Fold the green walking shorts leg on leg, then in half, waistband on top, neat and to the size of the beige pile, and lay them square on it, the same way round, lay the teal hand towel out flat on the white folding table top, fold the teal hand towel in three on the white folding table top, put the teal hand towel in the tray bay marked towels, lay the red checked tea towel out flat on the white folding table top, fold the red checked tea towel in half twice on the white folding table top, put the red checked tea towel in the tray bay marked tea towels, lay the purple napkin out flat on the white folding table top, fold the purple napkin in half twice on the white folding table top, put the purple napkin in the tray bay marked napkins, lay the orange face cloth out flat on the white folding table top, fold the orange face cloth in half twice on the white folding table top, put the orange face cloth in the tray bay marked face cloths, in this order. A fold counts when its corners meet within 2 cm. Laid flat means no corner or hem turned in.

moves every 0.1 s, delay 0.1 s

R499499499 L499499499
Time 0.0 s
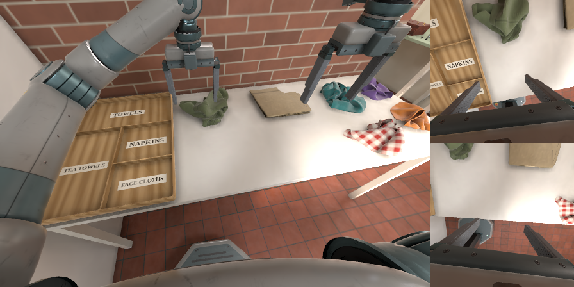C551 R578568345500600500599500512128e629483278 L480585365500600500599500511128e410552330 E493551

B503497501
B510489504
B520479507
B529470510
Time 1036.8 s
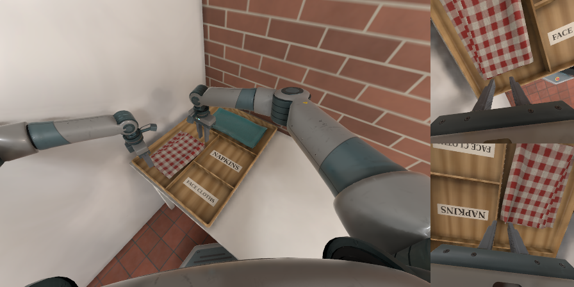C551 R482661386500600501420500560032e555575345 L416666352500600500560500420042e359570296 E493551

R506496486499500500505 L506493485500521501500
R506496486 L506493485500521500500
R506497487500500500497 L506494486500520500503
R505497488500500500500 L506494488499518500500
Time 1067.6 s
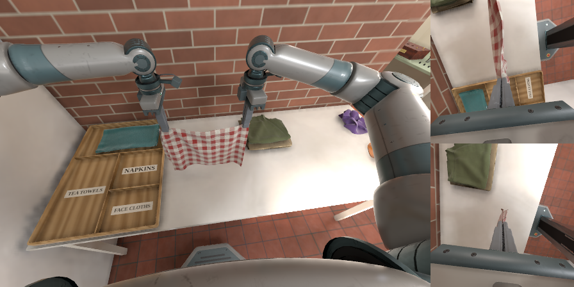C551 R526612364500600500518500402002e605560336 L448612357500600501508501400002e375538313 E493551

R485508542504498500500 L485508532503496500500
R486509544505498500500 L484508534503496500500
R487510544 L484509536504496501500
R488511545505499501500 L484511538504497501500e509508507
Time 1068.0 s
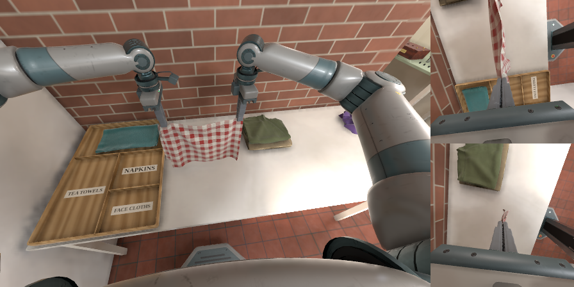C551 R522615378500600503520503402002e598561339 L444615368500600503512503401002e376540313 E493551

R488512544e474503510 L484513540e512509509
R489514543504500500500 L485516542503499501500e515511511
R489515544504500500500 L485517543e517513512
R490516543 L486517542504500501500
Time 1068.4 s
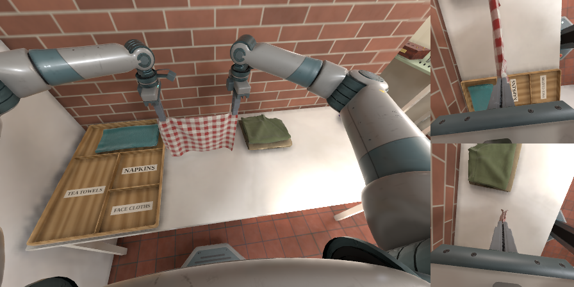C551 R518619392499600506521506402002e590561341 L439619381499600505514506401002e380543316 E493551

R492515538 L488514537
R494513529503500500500 L490511530
R496508518 L494507519502500500500
hold
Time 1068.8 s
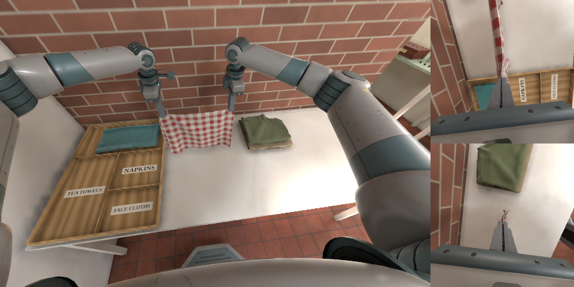C551 R516623401499600508521508403002e584563343 L436623391499600508514508401002e384545318 E493551

hold
hold
hold
hold
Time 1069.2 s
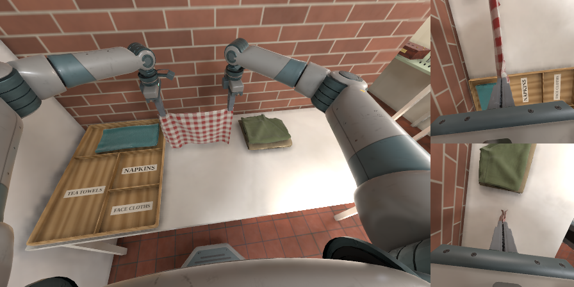C551 R516624403499600509521509403002e583563343 L435624393499600509514509401002e384547319 E493551

hold
hold
hold
hold
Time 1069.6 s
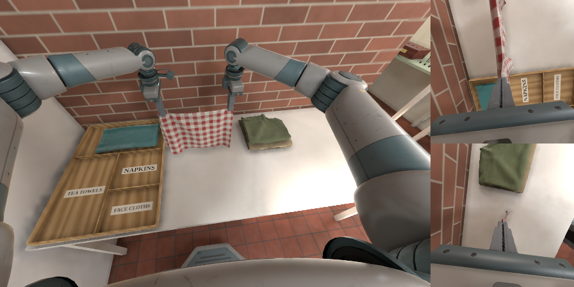C551 R516624403499600509521509403002e583563343 L435624393499600509514509401002e384547319 E493551

hold
R501499499
hold
hold
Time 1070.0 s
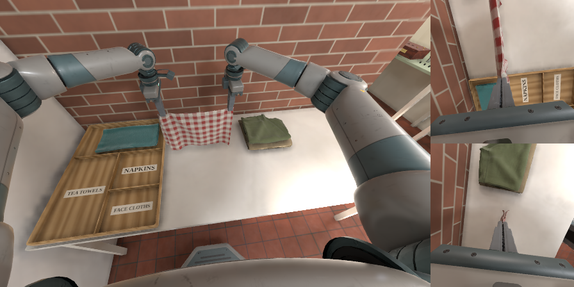C551 R516624403499600509521509403002e583563343 L435624393499600509514509401002e384547319 E493551

hold
hold
hold
hold
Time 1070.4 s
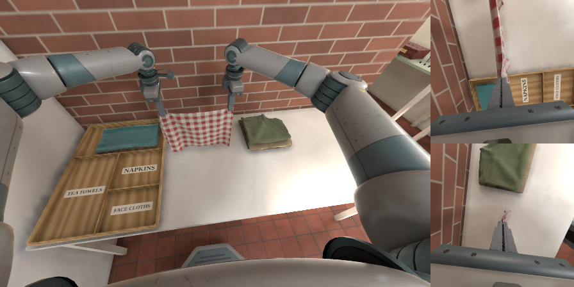C551 R516624403499600509521509403002e583563343 L435624393499600509514509401002e384547319 E493551

hold
hold
hold
hold
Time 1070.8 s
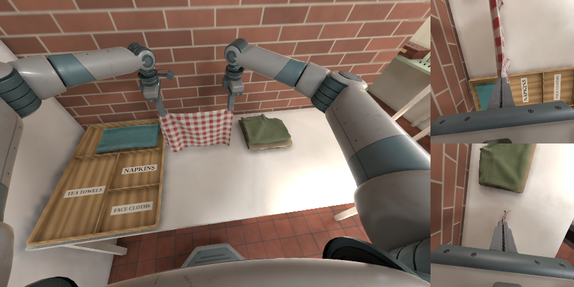C551 R516624403499600509521509403002e583563343 L435624393499600509514509401002e384547319 E493551

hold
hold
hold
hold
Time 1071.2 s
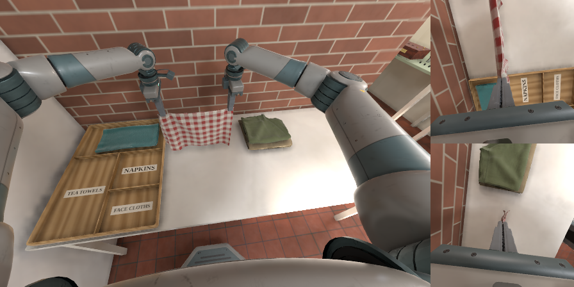C551 R516624403499600509521509403002e583563343 L435624393499600509514509401002e384547319 E493551

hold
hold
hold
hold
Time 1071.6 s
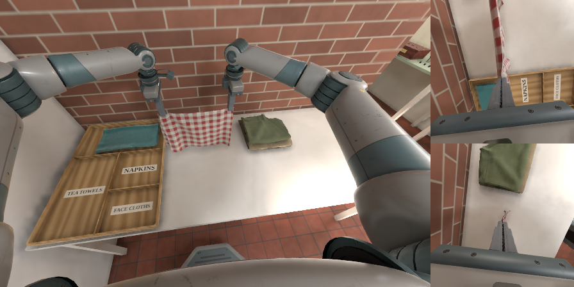C551 R516624403499600509521509403002e583563343 L435624393499600509514509401002e384547319 E493551

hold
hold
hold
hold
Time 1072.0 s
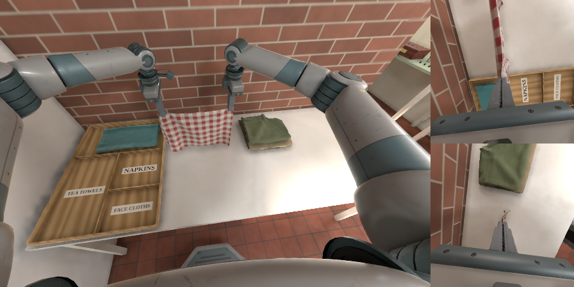C551 R516624403499600509521509403002e583563343 L435624393499600509514509401002e384547319 E493551

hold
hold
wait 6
R502503499 L497502498
R504506500 L495506497
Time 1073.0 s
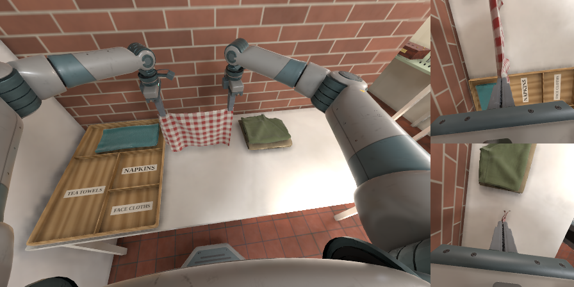C551 R516624403499600509521509403002e583563343 L435624393499600509514509401002e384547319 E493551

R504507500 L495506497
hold
hold
hold
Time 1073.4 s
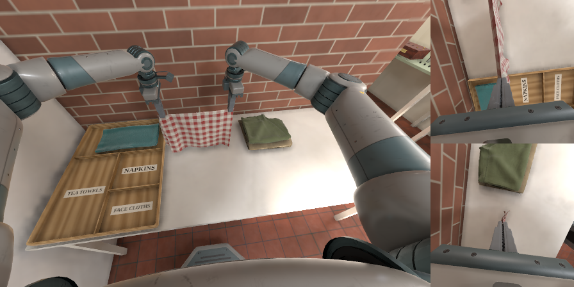C551 R516626403498600509521509403002e583564343 L435626392500600509514509401002e383548318 E493551

hold
hold
hold
hold
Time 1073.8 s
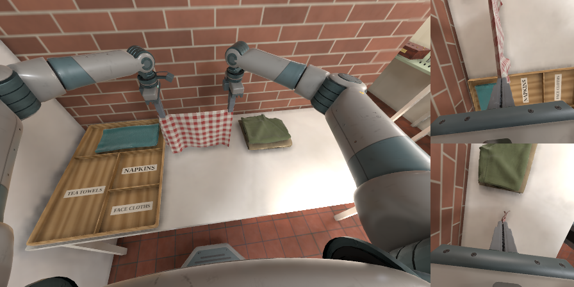C551 R516626403498600509521509403002e583564343 L434626392500600509514509401002e383548318 E493551

hold
R502498505501501500500 L497499505502500501500
R501498513503501500500 L496498513503500501500
R499497522505501500500 L496498522505500502500
R498498529506501500500 L495499529506500502500
R498498534507501500500 L495498532507500502500e518501510
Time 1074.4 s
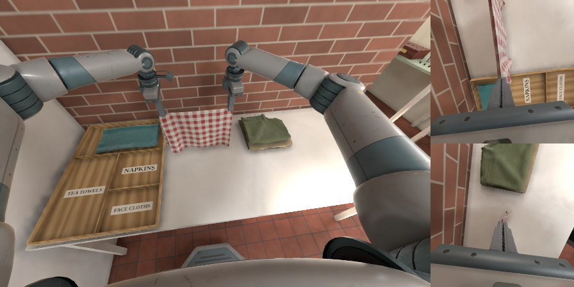C551 R515626408497599511520512403002e581564344 L434626397499599512513512402002e385548320 E493551

R498499534508502500500 L495498532507499502500
R498498530507501500500 L495497528507499502500
R499498523506501500500 L495497522506500502500
R500498515 L496497514
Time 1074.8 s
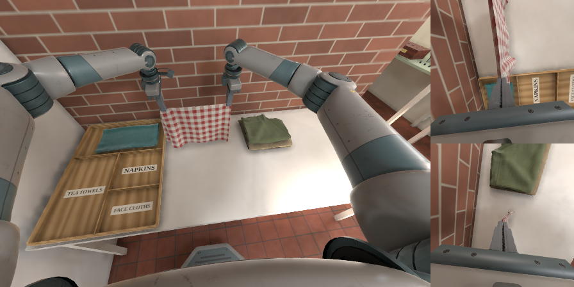C551 R514626417497598517519517403002e577564344 L433626405498598517514517402002e389548321 E493551

hold
hold
hold
hold
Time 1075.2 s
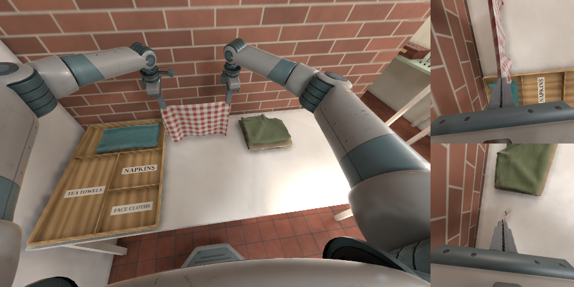C551 R514626421496598520519520404002e575564345 L432626409498598520513521403002e390549322 E493551

hold
hold
hold
hold
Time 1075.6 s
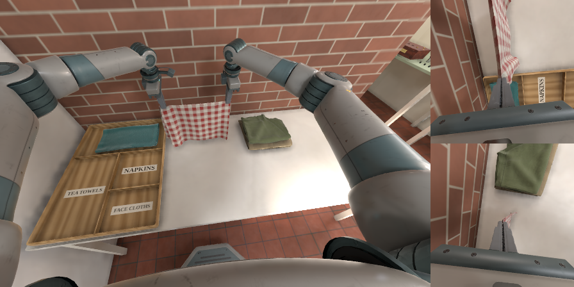C551 R514626421496598520519520404002e575564345 L432626409498598521513521403002e390549322 E493551

R503507492e502502499 L500508491
R504516484 L501517483
R506527473 L503528473
R508534464 L504535466
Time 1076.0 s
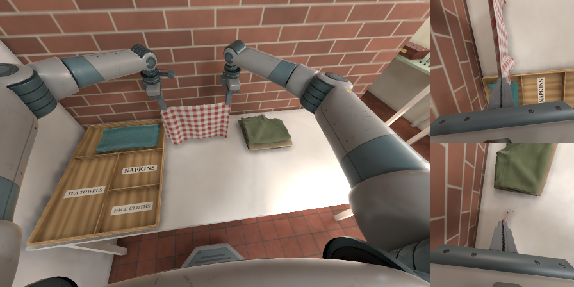C551 R514630418497598520519521404002e578566344 L433629407497598521513521403002e388551321 E493551

R509539457501500500500 L504540459
R510542454 L504542456
R510542452501499499500e528525486 L504543453500500500500e480520487
R509542452e525524486 L504543452501499500500e482520488
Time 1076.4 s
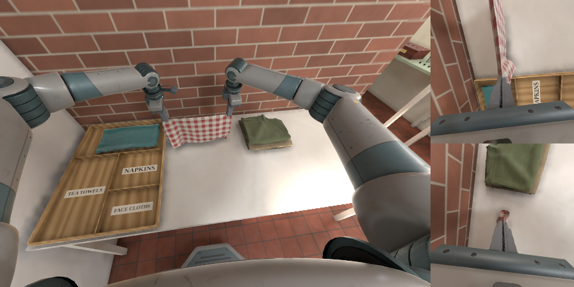C551 R516640408496598521519522404002e586573341 L434640397497598521513521403002e383555318 E493551

R508541452501499499500e523523486 L504543451e484520488
R508542451500499499500 L504543451e486521489
R508541452500498499500 L503542451500500501500
R509541453 L503541452
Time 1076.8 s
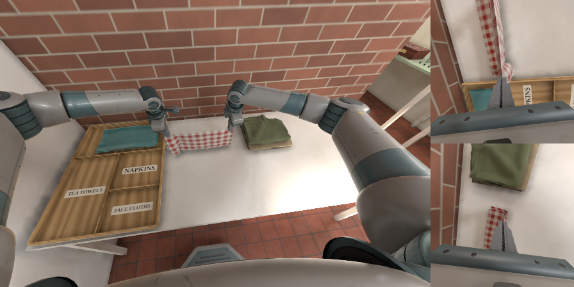C551 R518654392496597522521523405002e596582336 L436655381498597522514522404002e376562313 E493551

R509541453501498499500 L503541452501500501500
R509541453502498499500e516524483 L503541452
R509540454502498499500e515523483 L504541452502500501500
R509540454502498499500e513523483 L505541451
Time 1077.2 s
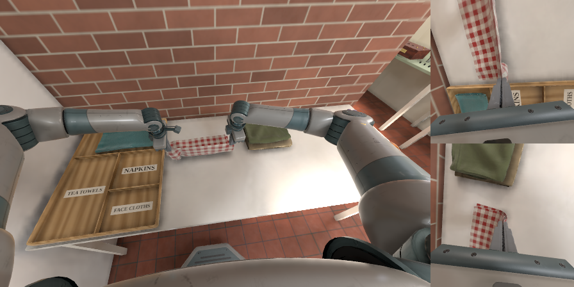C551 R520667378496597523523524406002e601590330 L438667367497597523513523404002e372570309 E493551

R509540453502498499500e512524482 L506540451502500501500
R510540452502498499500 L507538450
R511538451502497499500 L508536449502500501500
R511535450502497499500e514536471 L507534447502500501500
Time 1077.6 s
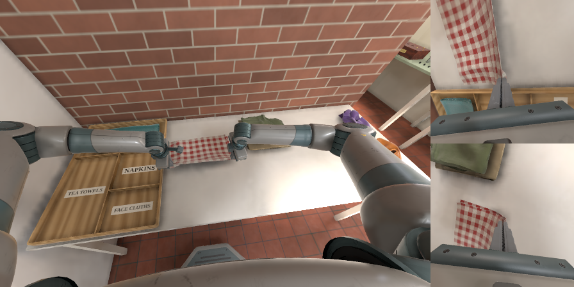C551 R522680364496597525526526407002e606598324 L440680353497597525513525404002e371579306 E493551

R511530449503497499500e514546461 L506530445502500501500
R509524448503498499500e513553453 L505525444502499501500
R509517452503498498500e511548454 L504517450502499501500
R508510460e509539460 L503511458502499501500
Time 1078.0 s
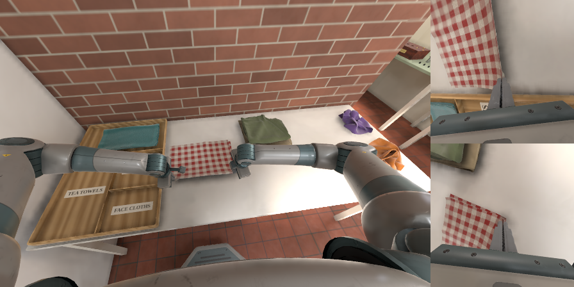C551 R524690348495596527529528408002e610612312 L443689337497596527513528405002e370589301 E493551

R506505473 L502506472
R504502485501500499500
hold
hold
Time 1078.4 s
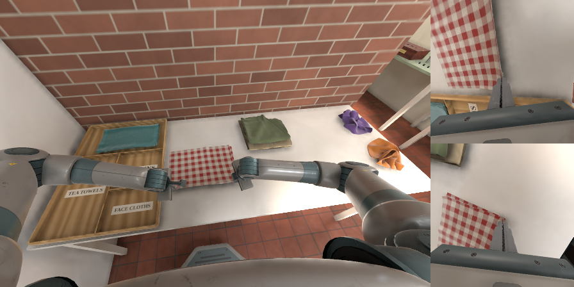C551 R525692341495596529530529409002e611618306 L444691329497596529513529405002e369592300 E493551

hold
L498499498
hold
R502499499501500499514 L498499498500500501515
R503499495 L499499495500500501514
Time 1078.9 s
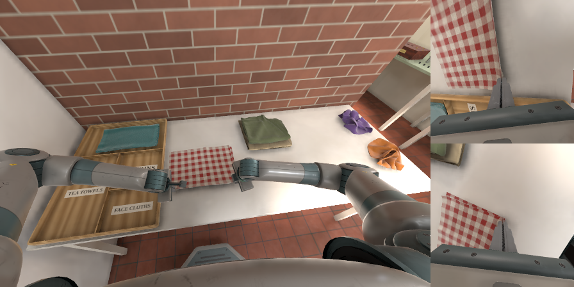C551 R525692340495596529530529409002e612618305 L444691328497596529513529405002e369592299 E493551

R503497490500500499532e501506493 L500497491500500501532
R502493485496500499500 L503493486496500500500
R502488485492500499500 L503488485492500499500
R501478492490500498500 L501477492490500499500
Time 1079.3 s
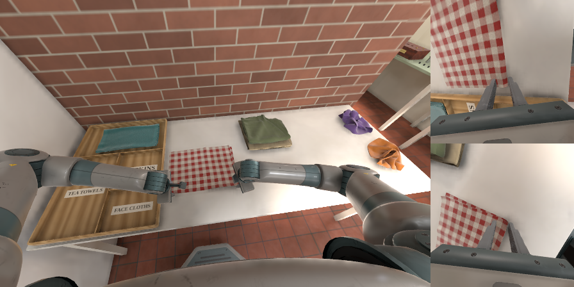C551 R526691338496596528530528409034e612619304 L444691326496596528513528405034e369592299 E493551

R500468501489500498500 L500468502490500498500
R498463508491500499500 L500464510491500498500
R498463512493500499500 L499465513493500499500
R498473509 L500475510
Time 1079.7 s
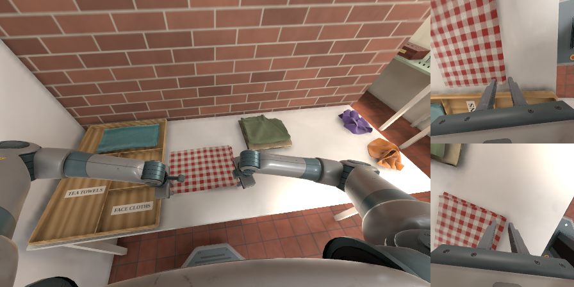C551 R526682338497599517531517406034e611615309 L444682326498599517514517402034e367583302 E493551

L500485505
L500494501499500500500
L500497500
hold
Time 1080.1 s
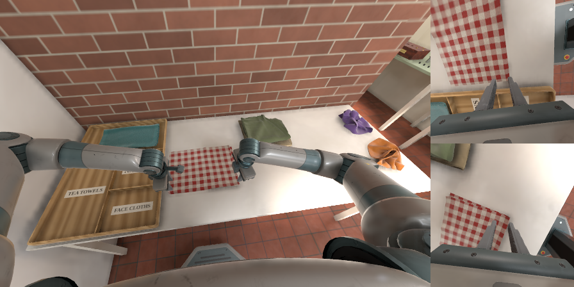C551 R526677339498599514531514406034e610613311 L444677328498599514514515402034e367580303 E493551

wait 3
R501499499
L501500499
hold
R501500499
hold
hold
R498500512499501500503e495495508 L497498512499500500500e502492505
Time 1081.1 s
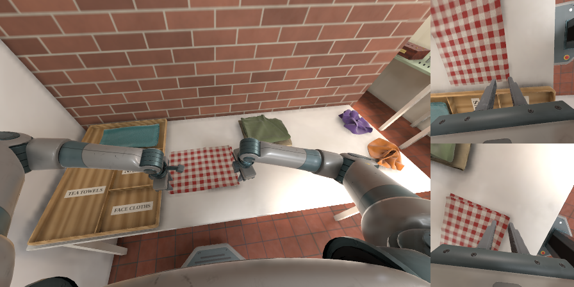C551 R526677340498599514531514406034e610613311 L444677328498599514514514402034e367580303 E493551

R495500527498502500500 L494498526498500500503
R492501544497504500495 L490499545497500500500
R490503555497505500494 L489501557497500499494
R488502561497506500500 L488502565497500499500
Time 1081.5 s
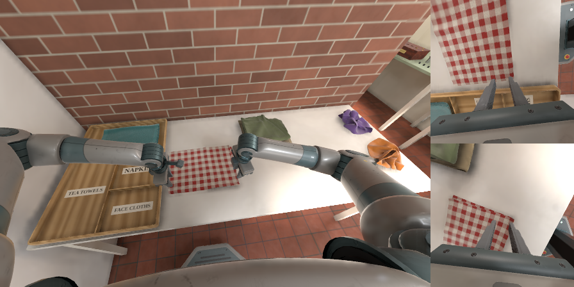C551 R525677349499599512528512405031e605611316 L442677337498599512514512402037e369576306 E493551

R488501564497506500500e467491526 L488503566497500499500
R488500564497506501500e464489527 L487502564497500499500
R488499564497506501500e461488527 L488502561497500499500
R488501562497506500500e457488526 L488502561497500500500
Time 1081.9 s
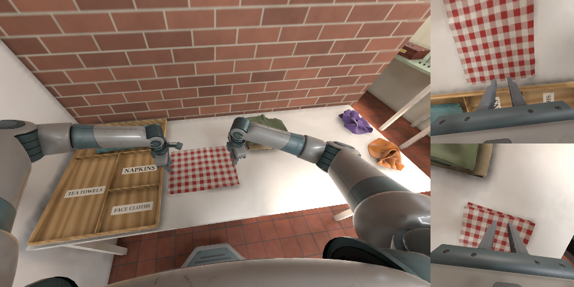C551 R521678368499600508522508403031e595608323 L438678357499600507514507401031e375575310 E493551

R488504560496505500500 L490505560497500500500
R488511558496505500500 L490511557496500499500
R487518557496504500500 L490517553496500499500
R489522549496503499500 L491521545496500499500
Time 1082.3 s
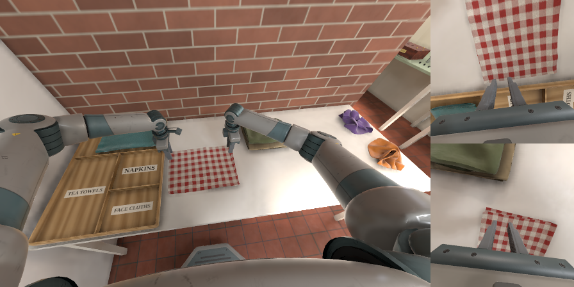C551 R517680387499600502516502401031e579605331 L435681376500600502514502401031e385578316 E493551

R491522540497502499500 L494521537497500500500e546521517
R495517525 L496517524498500500500e537516513
R497510513
R500504504
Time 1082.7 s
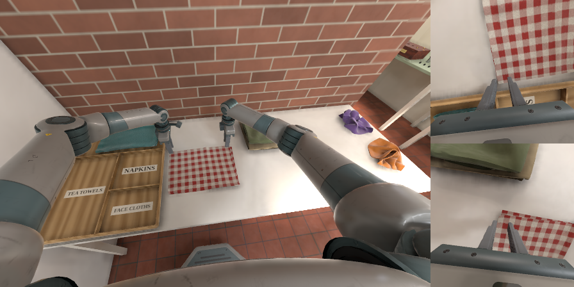C551 R514686399500600498514498401031e567603333 L433687387501600498514498401031e395582319 E493551

R500501500501500500500 L500500500
hold
hold
R496503504501500500484
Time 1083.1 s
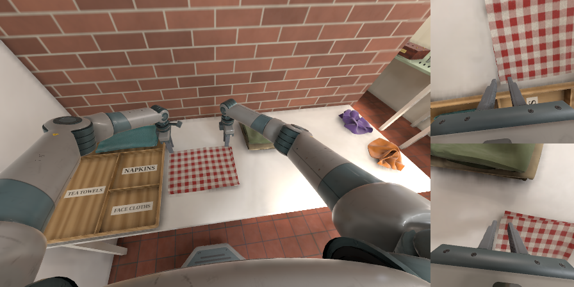C551 R514688401500600498514498401031e564603334 L432688388501600498514498401031e397583320 E493551

R493507508501500500475
R491513509
R492518507502500500495
R495520503
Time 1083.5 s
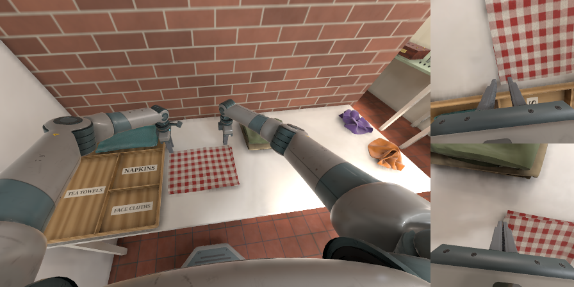C551 R512690403500600499514499401003e560603334 L432688388501600498514498401031e397583320 E493551

R499519500
hold
R501506498
hold
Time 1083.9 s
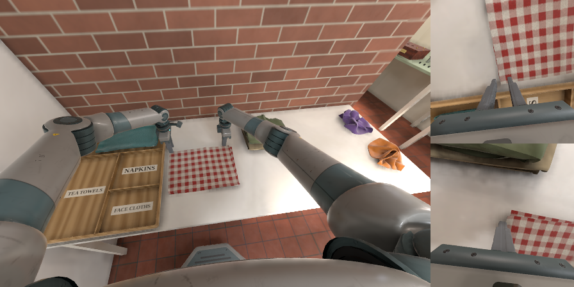C551 R511696404500600500514500401000e555605333 L433688388501600498514498401031e397583320 E493551

hold
hold
R502501498
R504501499
R507501499
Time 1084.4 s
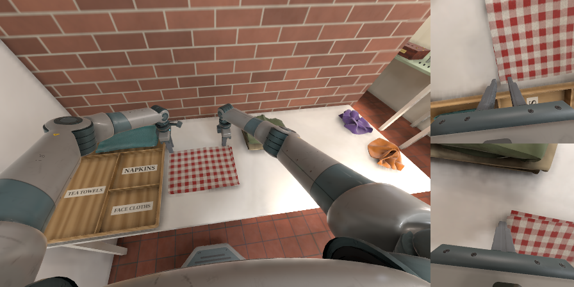C551 R511696404500600500514500401000e555605334 L432688389501600499514498401031e397583321 E493551

R510501500
R512501500
R512501500
R511501499
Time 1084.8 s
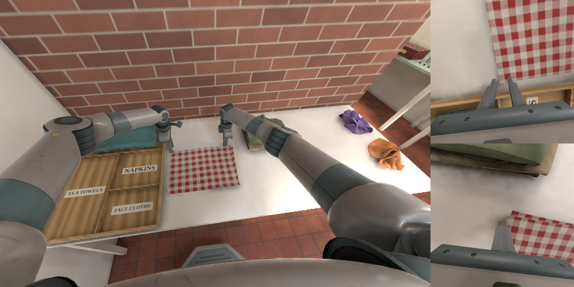C551 R513696404500600500514500401000e556605334 L433688388501600499514498401031e397583321 E493551

R510501499
hold
hold
hold
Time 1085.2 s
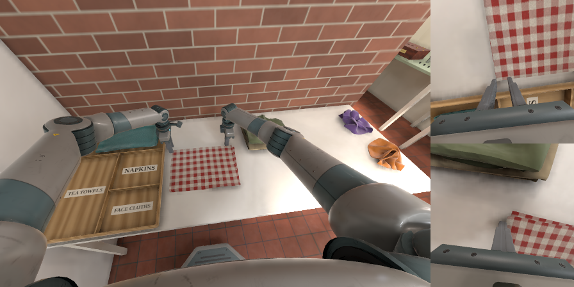C551 R516696405500600500514501401000e558605334 L432688389501600499514498401031e397583321 E493551

hold
R503493498500500500514 L504503503
R503485497500500500523 L508506507
R505481494e513493503 L509508509501500500500
R506482490500500500507e517495502 L508506507
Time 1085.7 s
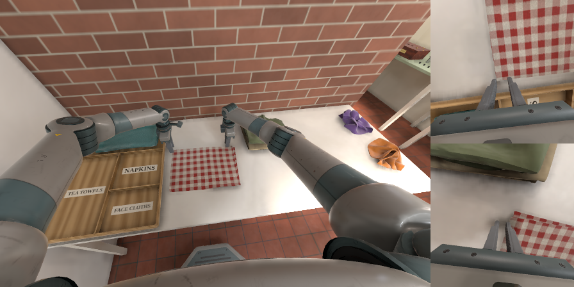C551 R516695404500600500514500401023e560605333 L433689389501600498514498401031e399584321 E493551

R507491488 L504508503
R505501488 L502511500
R503511492 L500516499
R501515495 L499519500
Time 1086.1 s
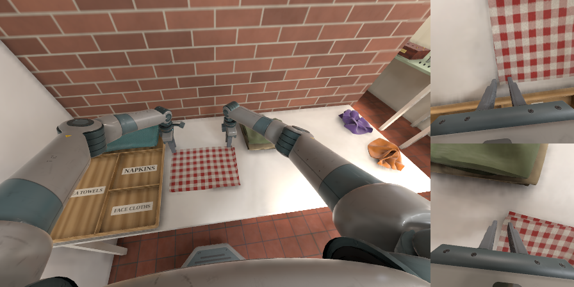C551 R518692402500600500514500401030e566605333 L435692391501600499514499401031e402587322 E493551

R501513498 L500515500
R500507498
hold
hold
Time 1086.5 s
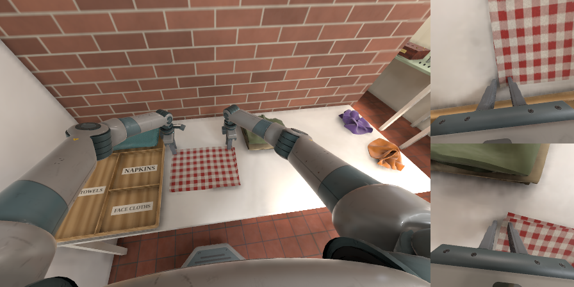C551 R518696401500600500514500401030e565607332 L435696392501600499514499401032e406590321 E493551

hold
hold
R500500498500500500496 L500502497501500501494
R501500497500500500491 L500502496501500501490
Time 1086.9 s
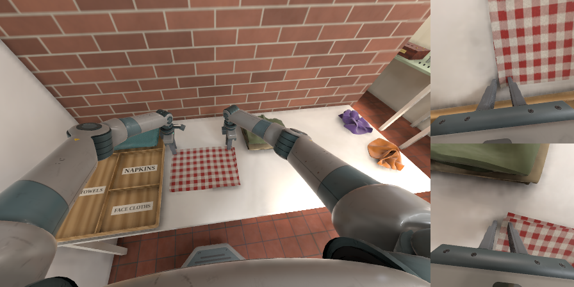C551 R518696401500600500514500401028e565607333 L435696392501600499514499401032e406590322 E493551

R501500497 L500502495
R501500496500500500496 L500502495500500500495
R501500496 L500502494
R501500495500500500495 L500502494500500500495
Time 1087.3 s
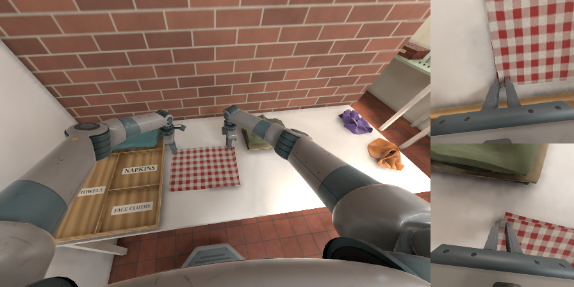C551 R518696400500600500514500401017e566607332 L435696391500600499513499401017e405590321 E493551

R500500495 L500501494
R500500495 L500501494
hold
hold
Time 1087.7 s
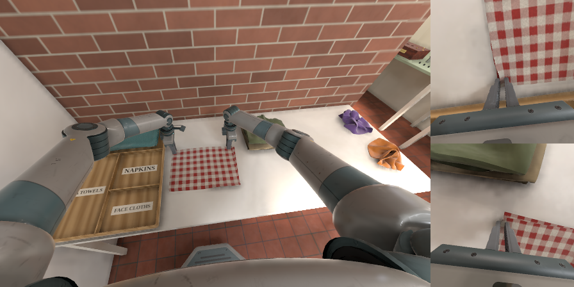C551 R518696399500600500514500401013e567607332 L435696390500600500514500401013e403589321 E493551

hold
hold
hold
hold
R501500499500500500497 L500501498500500500496
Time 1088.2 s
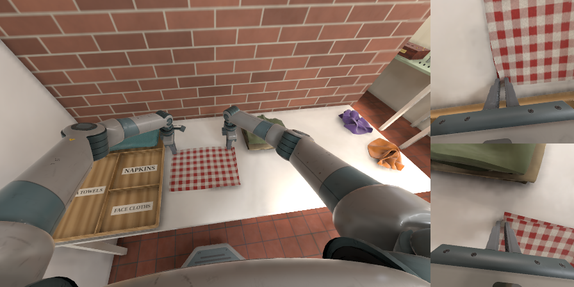C551 R518696399500600500514500401013e567607332 L435696390500600500513500401013e403589321 E493551

R501499499500500500494 L500500498500500500490
hold
R501501498 L499503497
R501501498
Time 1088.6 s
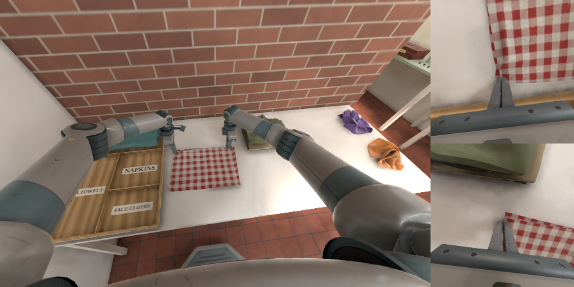C551 R518696400500600500514500401006e567607332 L435696390500600500513500401002e403589321 E493551

R501501497
R501501497500500500490
hold
L499502497
